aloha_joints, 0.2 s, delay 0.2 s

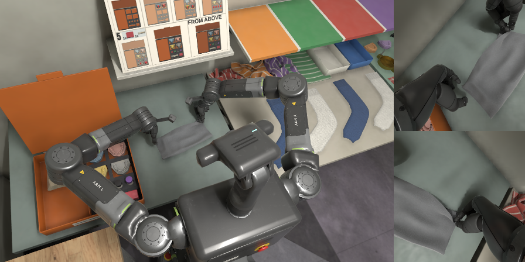R joints 104 28 -119 87 -87 56 -128, 512 -114 826, -44 0 -90, 89 14 -43, 0, tips 10 43 124, 18 50 125, 6 45 62, -10 43 56, -22 42 51. L joints 99 38 -109 104 74 -60 60, 478 114 845, -30 0 -95, -93 23 29, 24, tips 15 -20 124, 15 -74 125, 6 -44 74, -10 -40 66, -21 -39 60. Torso joints 251. Base. Camera -114 215 1901, 46 -23 -86, -34 -94 7
[1.733, 0.659, -1.894, 1.819, 1.288, -1.042, 1.055, 0.25, 0.015, -0.020, 0.124, 0.015, -0.074, 0.125, 0.006, -0.044, 0.074, -0.010, -0.040, 0.066, -0.021, -0.039, 0.060, 1.810, 0.482, -2.081, 1.518, -1.521, 0.978, -2.236, 0.00, 0.010, 0.043, 0.124, 0.018, 0.050, 0.125, 0.006, 0.045, 0.062, -0.010, 0.043, 0.056, -0.022, 0.042, 0.051, 0.251, 0.000, 0.000, 0.000]

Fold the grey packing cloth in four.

[1.790, 0.765, -1.905, 1.942, 1.234, -0.965, 0.963, 0.26, 0.015, -0.019, 0.124, 0.015, -0.075, 0.125, 0.006, -0.044, 0.074, -0.010, -0.040, 0.066, -0.021, -0.039, 0.060, 1.818, 0.476, -2.096, 1.516, -1.511, 0.967, -2.237, 0.00, 0.017, 0.055, 0.120, 0.019, 0.038, 0.120, 0.006, 0.045, 0.063, -0.010, 0.043, 0.056, -0.021, 0.041, 0.052, 0.251, 0.000, 0.000, 0.000]
